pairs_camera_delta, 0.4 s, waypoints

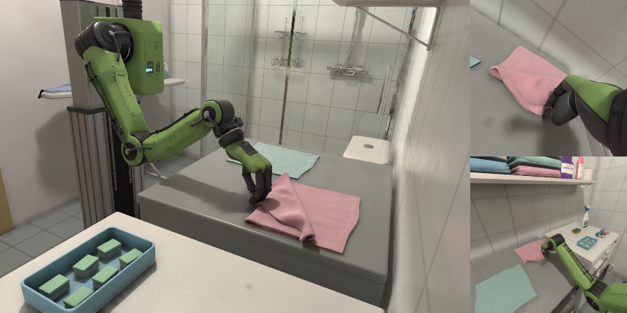R 51 95 771, 1 95 31, 79 18 -59, 0, tips 14 46 121, 19 59 125, 3 57 123, -12 55 122. Camera 1220, 5 -94 -35

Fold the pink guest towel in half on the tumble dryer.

position x=+2 y=-7 z=-4 rotation rx=+0.1 ry=-0.8 rz=+0.8 thumb thumb_x=+7 thumb_y=+28 thumb_z=-17 index index_x=+1 index_y=-23 index_z=-10 middle middle_x=+1 middle_y=-9 middle_z=-4 ring ring_x=+0 ring_y=-1 ring_z=+0
